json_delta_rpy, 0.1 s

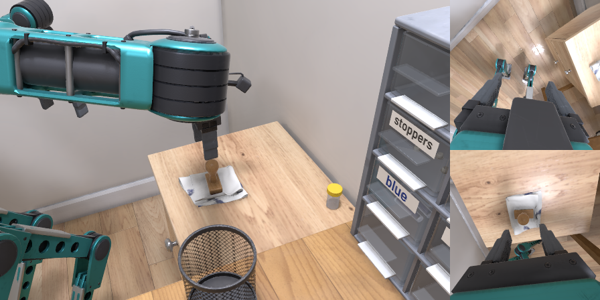R 381 -384 132, 1 0 -100, -71 -70 -1, 59. L 344 -41 178, 0 0 -100, 0 -100 0, 94. Camera -202 -725 633, 71 36 -61, 41 -91 -6

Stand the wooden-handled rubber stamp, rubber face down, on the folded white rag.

{"right": {"position": {"x": -10.8, "y": 5.6, "z": 10.5}}}
